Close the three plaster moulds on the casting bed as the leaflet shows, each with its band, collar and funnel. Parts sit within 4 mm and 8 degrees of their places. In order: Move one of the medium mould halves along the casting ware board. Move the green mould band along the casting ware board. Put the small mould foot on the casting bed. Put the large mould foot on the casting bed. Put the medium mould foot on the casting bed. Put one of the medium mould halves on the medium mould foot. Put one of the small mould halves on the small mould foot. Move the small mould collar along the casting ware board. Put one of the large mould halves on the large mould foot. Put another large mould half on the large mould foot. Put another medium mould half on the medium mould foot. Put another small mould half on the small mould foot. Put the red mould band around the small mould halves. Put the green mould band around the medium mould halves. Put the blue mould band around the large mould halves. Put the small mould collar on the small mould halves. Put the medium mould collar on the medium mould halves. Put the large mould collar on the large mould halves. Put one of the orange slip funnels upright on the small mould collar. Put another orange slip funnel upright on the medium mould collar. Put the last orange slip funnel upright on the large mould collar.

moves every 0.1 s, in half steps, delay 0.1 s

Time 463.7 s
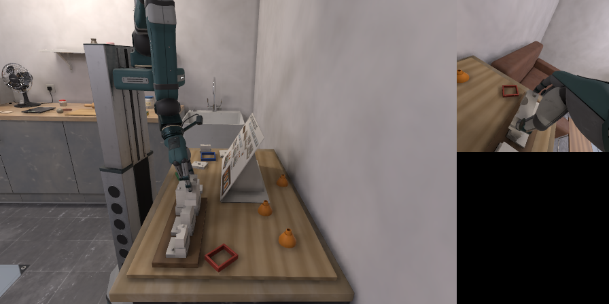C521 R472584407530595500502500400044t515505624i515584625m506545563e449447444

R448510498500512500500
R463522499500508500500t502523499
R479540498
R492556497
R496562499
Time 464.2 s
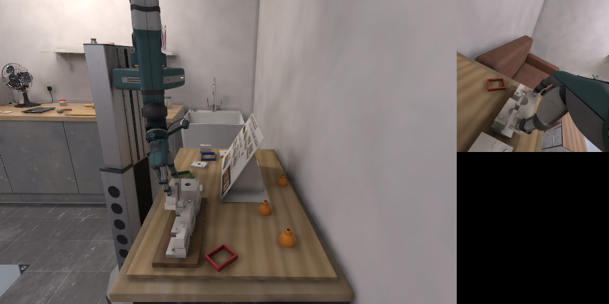C521 R460589406529596497493499400044t515505625i515584625m506545563e442451440

R497558500500500500500
R499546501
R499532501
R500520500
R499512499
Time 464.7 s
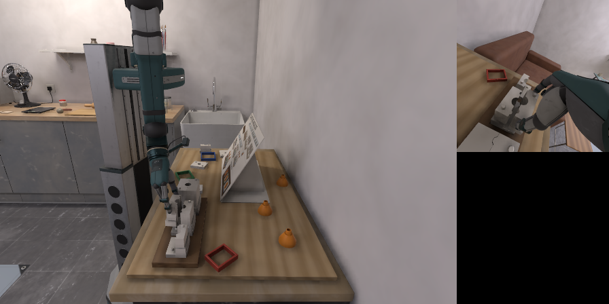C521 R460602406529596497492500400044t515505625i515584625m506545563e443465436

R499506501
R500502500
R500500500
hold
hold
R510500499501496501500
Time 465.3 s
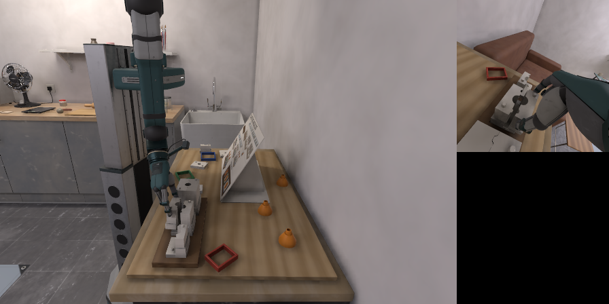C521 R460604406529596497492499400044t515505625i515584625m506545563e443467435

R520500498501494501500
R520500498501494501500
R513500499500496503500
R506504500
R503508500500498500500
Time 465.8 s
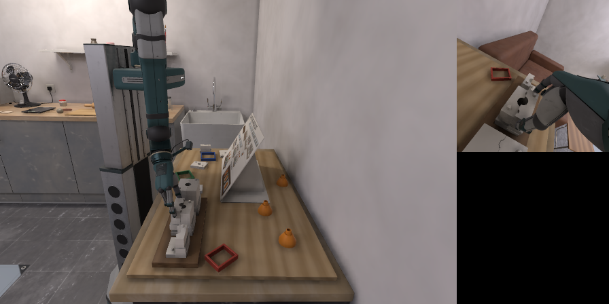C521 R463605406528596499496500400044t515505625i515584625m506545563e445467436

R500510500500500500500
R500508500
R499506501
R499502501
hold
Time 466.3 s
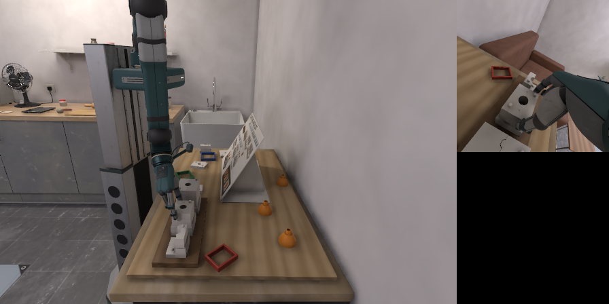C521 R463607406528596499497500400044t515505625i515584625m506545563e446469436

hold
Rt502517499i501484499
Rt500506500i500495500
Rt500499500i500501500
Rt500497500i500503500
Rt500495500i500505500
Rt500494500i500508500m500499505
Rt500497500i500506500m500500506
Rt499500500i500503500m500500506
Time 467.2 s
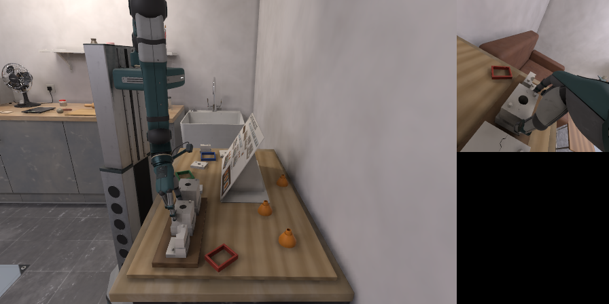C521 R463607406528596499497500400052t516500625i515591625m506545564e446469436

Rt500502500m500500506
R500496500m500499505
R500492500m500499504
R500486500
R500484500
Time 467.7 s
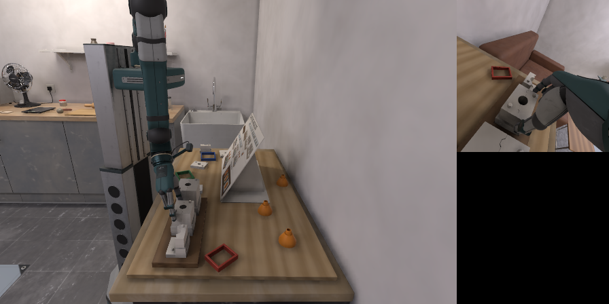C521 R463606406528596499497500400053t515500625i515594625m506544573e446468436

hold
R500496500
hold
hold
R500498500
R500490500
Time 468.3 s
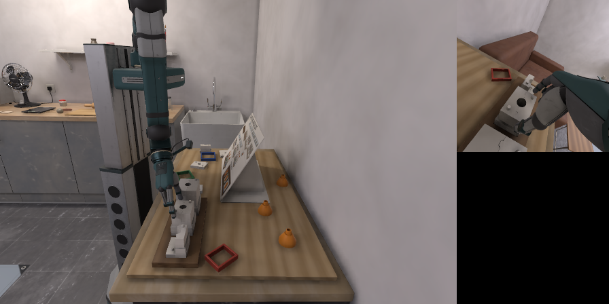C521 R463604406528596499497500400053t515501625i515594625m506544574e445466436

R500476500e499476501
R500464500e500464500
R501464499e501464499
R500478500
hold
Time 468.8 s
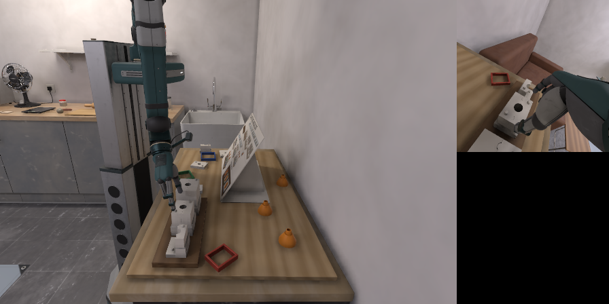C521 R463597406528596499497500400053t515501625i515594625m506544574e445459436

hold
hold
hold
R501488504
R504478510
R508478528499498499500
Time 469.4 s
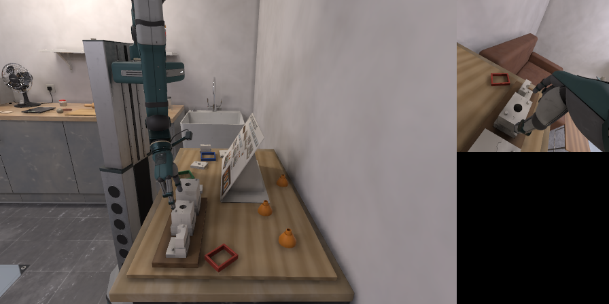C521 R463596406528596499497500400053t515501625i515594625m506544574e445458437

R515486550500496497500
R520492573499494496500
R524496588499492496500
R525498601500488494500
R526498605499488493500
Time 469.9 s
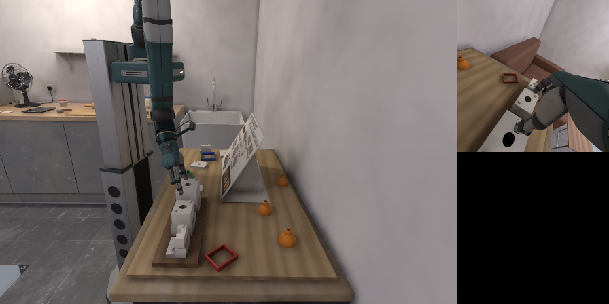C521 R467592420530595500501499400053t515501625i515594625m506544574e451455439

R526498608499486493500
R525500609502484493500
R522500609502482493500
R519504609502480493500
R516510609502480493500
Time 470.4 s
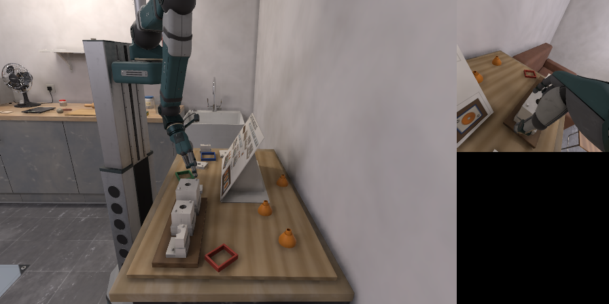C521 R473591448536593504515498401053t515501625i515594625m506544574e466462445

R516518609502478493500
R516520609502474493500
R515520608502472493500
R509520608503470492500
R508522609504466493500
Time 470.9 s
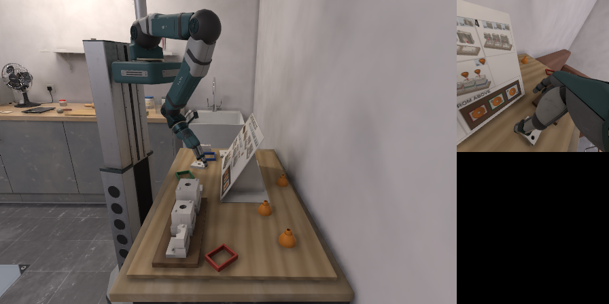C521 R477595476539591513536498407053t515501625i515594625m506544574e484479459

R507520605504464493500
R507520602504462493500
R504518596506462494500
R501518593504462496500
R500516592504462496500
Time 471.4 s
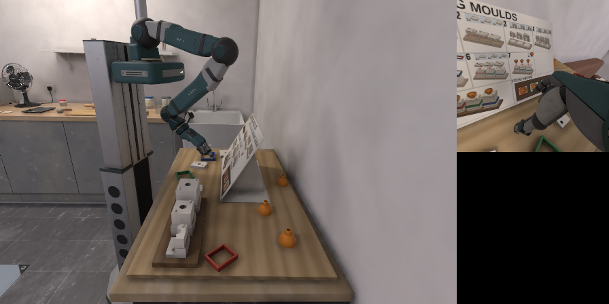C521 R478600504537588528563498423053t515501625i515594625m506544574e498495488

R500516589506462494500
R498516588506462497500
R497516586506462497500
R497516586506462497500
R494516589507462499500
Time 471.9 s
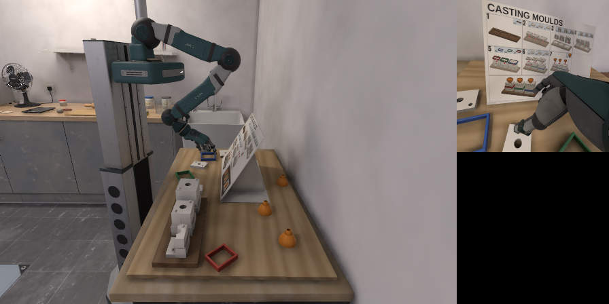C521 R477605527528586543586498449053t515501625i515594625m506544574e501501520

R494518592507462499500
R493518596507462499500
R490516599507462499500
R487514602507464502500
R487510599507468502500
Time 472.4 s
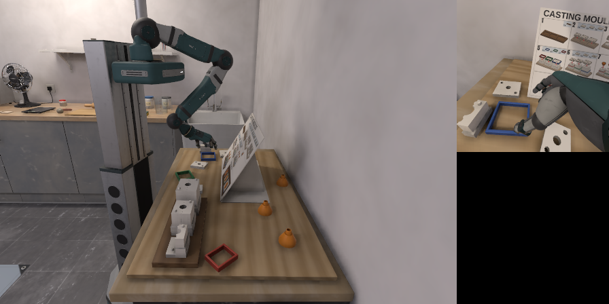C521 R475609552512583555598499481053t515501625i515594625m506544574e493501551

R486502592506470500500
R487492576506476500500
R489488561504482501500
R491490545504488501500
R492496532503492500500
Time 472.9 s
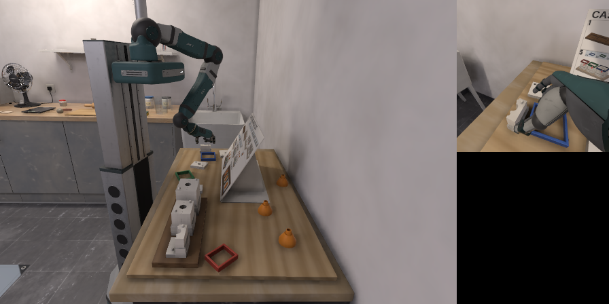C521 R472609574497580560600500505053t515501625i515594625m506544574e482496570

R495502521503494500500
R497508511
hold
R500502500
hold
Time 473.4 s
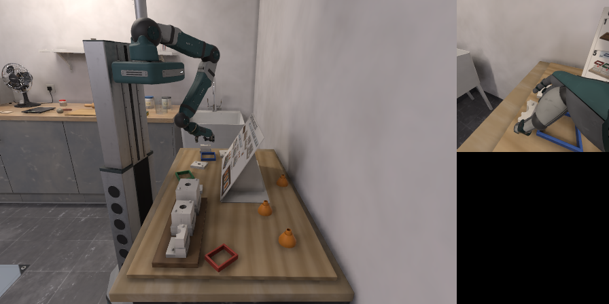C521 R471610579494579561600500509053t515501625i515594625m506544574e479495574

hold
R501514499t500502500i500498500
R501530499497500500500t500509501i500491501m500500498
R500532497t500502500i500497500m500499500
R500526497t500510500i501490500m500500498
R499518499t500500499i500499500m500500501
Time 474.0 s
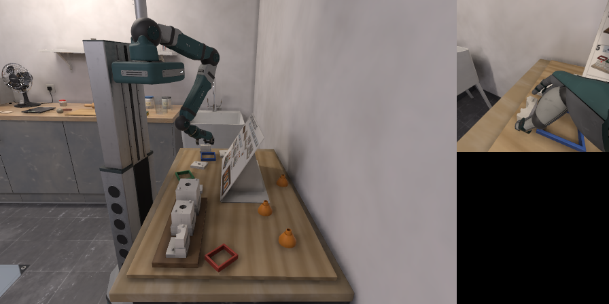C521 R471614579494579561600500510045t516506625i515588626m506544573e478499573

R500512500t500498500i500503500
Rt500495500
hold
hold
hold
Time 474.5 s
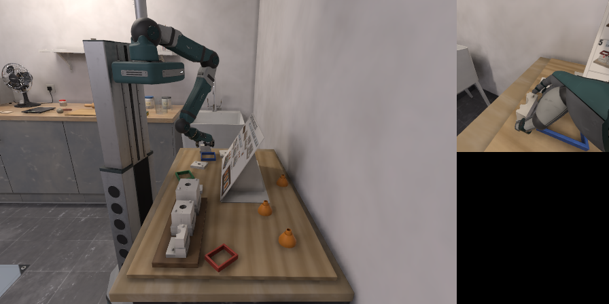C521 R471617578494579561600500510047t516504625i515590626m506543574e478501573

hold
R501502501t500503500i500497500
R501504501
Ri500497500
Rt500503500i500497500
Ri500497500
Ri500496500
Rt500503500i500496500
Ri500496500
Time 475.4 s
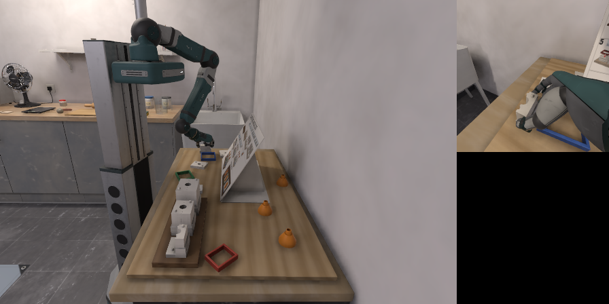C521 R471618579494579561600500510039t516509625i515583626m506543574e478502573

Ri500496500
Rt500503500i500500499
Rt499500500i500499500
Rt500504500i500495500m500500499
Rt500507499i500490499m500500497
Rt501509499i501490499
Rt501511499i501489499m500500497
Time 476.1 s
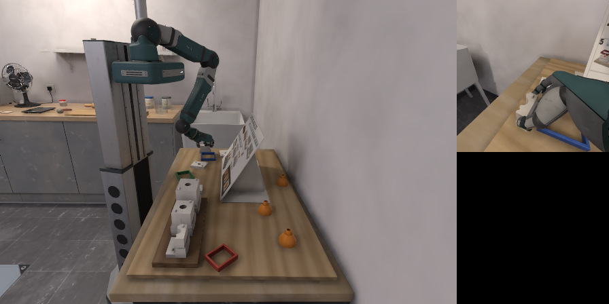C521 R471618579494579561600500510036t515511625i515580625m506544572e478502573

Rt501512499m500500497
Rm500500497
Ri501489499m500500497
hold
Rm500500497
hold
R499498499m500500497
hold
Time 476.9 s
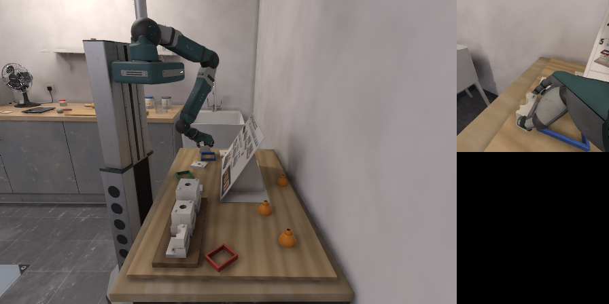C521 R471618579494579561600500510035t515512624i515580625m506544566e478502573

hold
Rm500501498
R501500501497498500500t501509499i501491499
R500500503490492498500t501507499i501492499m500501499
R500498503484488498500i500493500m500500501
R501496504480484497500t501506500i500494500
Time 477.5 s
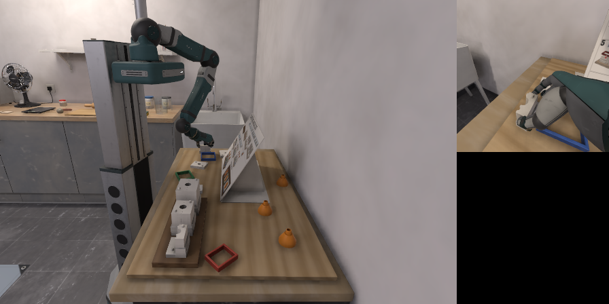C521 R471618579493581558599500512036t515511624i516580625m506545562e478500573

R501496504476480495500t500506500m500500502
R500498506475476494500t500505500i500494499m500500502
R500498506475474494500i500495499m500500502
R499498504476474492500m500500502
R499498504478474491500t500505500
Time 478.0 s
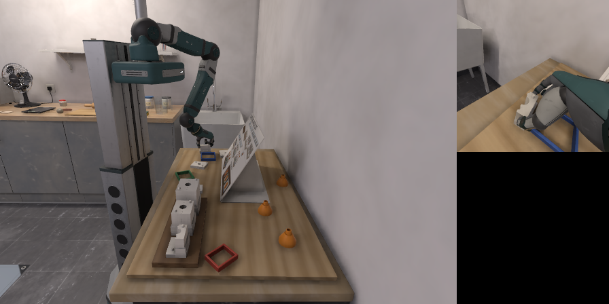C521 R471617579488592538595500530036t516511624i515580625m506545565e479491575

R499498504480474491500m500499502
R499498504482478493500
R499498504486480494500
R499500504489484494500
R499500501493488496500
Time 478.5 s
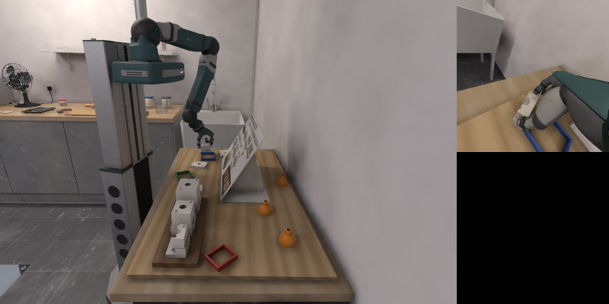C521 R471617579489597519587500550036t516511624i515580625m506544567e478486577

R499500501494490497500
R499500501494492497500
hold
hold
Rt500507500i501493500m500500501
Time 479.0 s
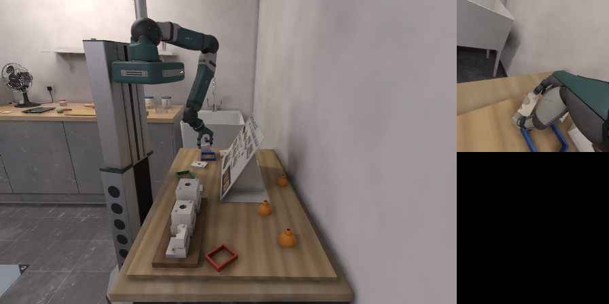C521 R471617580490599513582500557036t516511624i515580625m506544567e477484578

Rt500513499i502487499
Rt500521497i502480497m500501499
Rt500523497i502478497m500500497
Rt501523497i502478496m500500497
R500498500m500500497
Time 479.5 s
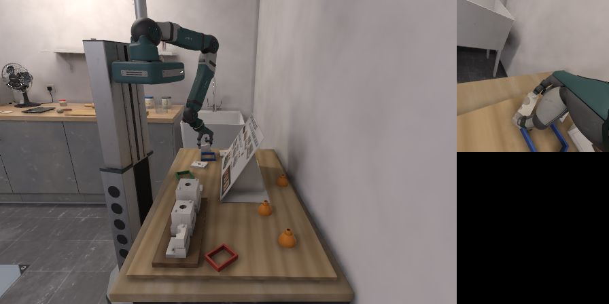C521 R471617580490599513582500557034t515512624i515579625m506544566e477484578

R500484500
R500470500m500501498
R501460499
R506458494500502500500
R513470482500508500500
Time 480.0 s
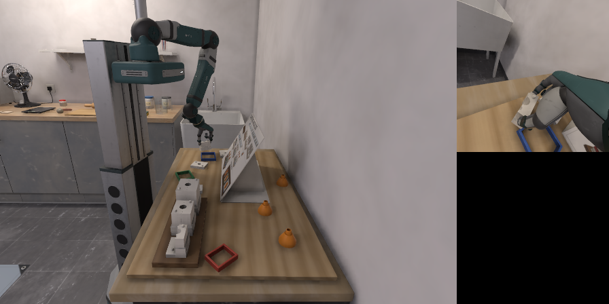C521 R471611579490599513582500557035t515512624i515579625m506545563e477479578

R520486466500514500500
R525496442500520500500
R527498421500526500500
R524496404500532500500
R520492394500536500500
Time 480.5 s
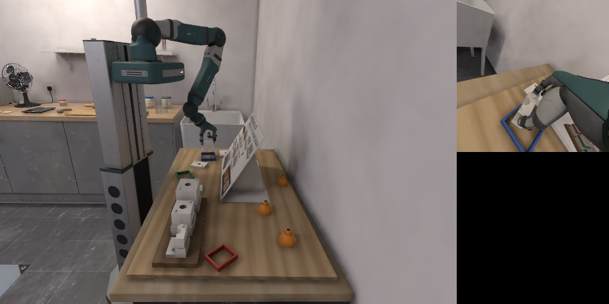C521 R477608566493599515591500542035t515512624i515579625m506545563e486477569

R513490393499538499500
R508488395499538499500
R505488398499540499500
R502490404499540499500
R500492408499538499500
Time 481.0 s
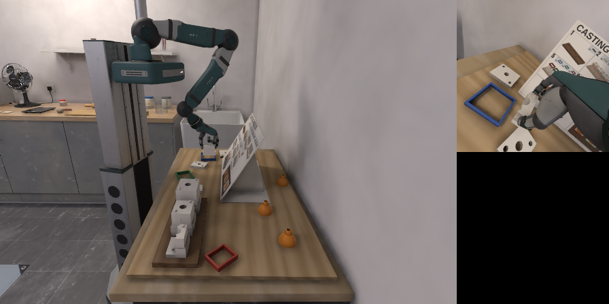C521 R479605540499599516600500508035t515512624i515579625m506545563e500481543

R497492411499538501500t503522497
R497492414499538501500
R496492415499540499500
R494492416499538499500
R493494418499538501500
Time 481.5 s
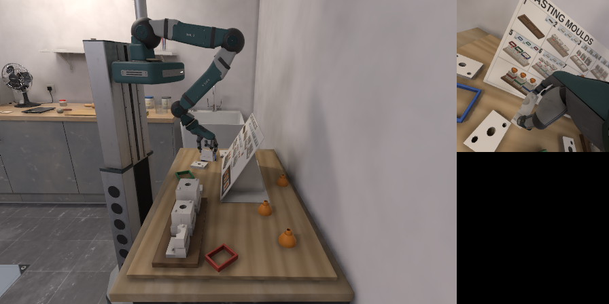C521 R479603517505599516596500473035t516512625i515579625m506545563e505483513

R493494418499538501500
R492494416499540499500
R490490415499540499500
R490488412499538501500
R490486409499538501500
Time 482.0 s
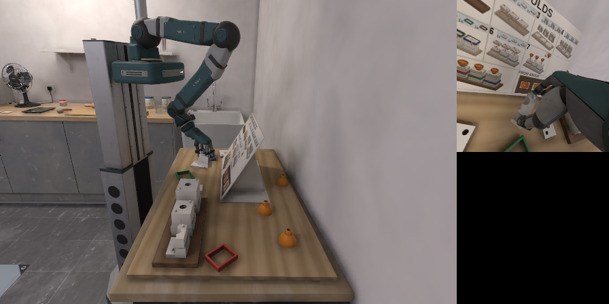C521 R477601496510599513581500441035t516512625i515579625m506545563e498481483

R489484405500538500500
R488476401500538500500
R485468398499536501500
R483456399497534500500
R485448404497530500500
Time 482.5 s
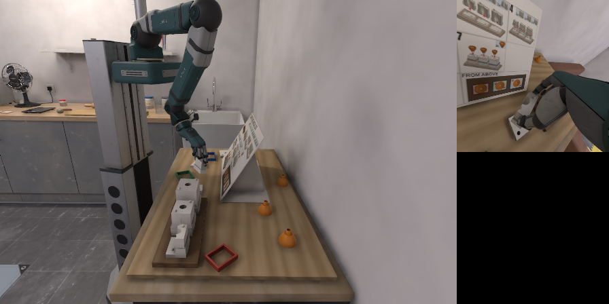C521 R474595471513599509557500418035t516512625i515579625m506545563e483469459

R487444412499524501500
R487448421500522500500
R486462419500520500500
R485480412499520501500
R485492401499520501500
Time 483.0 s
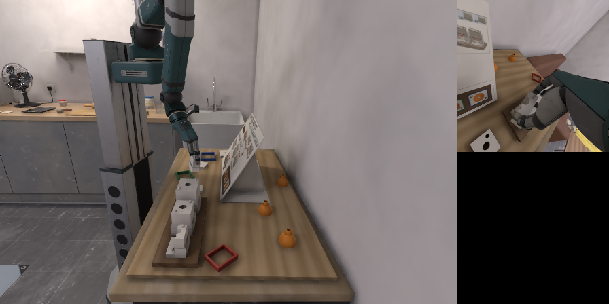C521 R471583449514599506538500407035t516512625i515579625m506545563e465448450

R484498394500520500500
R481500391500520500500
R479500389500518500500
R479502389499516501500
R478506391499514501500
